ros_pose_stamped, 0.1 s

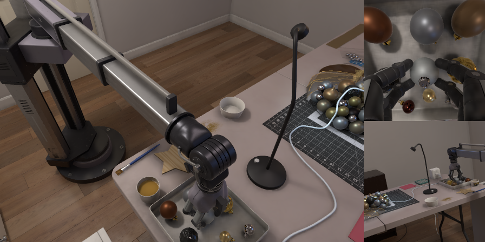R 797 -726 49, 0 0 -100, 74 67 0, 33, tips 19 -25 146, 18 25 146, -18 24 146, -18 -24 146. Camera 773 -1036 701, -8 70 -71, 99 11 -1
pose: {position: {x: 0.7965, y: -0.7257, z: 0.0487}, orientation: {x: -0.407, y: -0.913, z: 0.000, w: 0.001}}
gripper: {position: 0.0332}
thumb: {thumb_x: 0.0186, thumb_y: -0.0247, thumb_z: 0.1464}
index: {index_x: 0.0184, index_y: 0.0245, index_z: 0.1462}
middle: {middle_x: -0.0184, middle_y: 0.0241, middle_z: 0.1463}
ring: {ring_x: -0.0184, ring_y: -0.0243, ring_z: 0.1462}

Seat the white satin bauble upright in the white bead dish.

pose: {position: {x: 0.7965, y: -0.7257, z: 0.0763}, orientation: {x: -0.407, y: -0.913, z: 0.000, w: 0.001}}
gripper: {position: 0.0184}
thumb: {thumb_x: 0.0184, thumb_y: -0.0204, thumb_z: 0.1450}
index: {index_x: 0.0184, index_y: 0.0183, index_z: 0.1448}
middle: {middle_x: -0.0184, middle_y: 0.0183, middle_z: 0.1448}
ring: {ring_x: -0.0184, ring_y: -0.0180, ring_z: 0.1448}
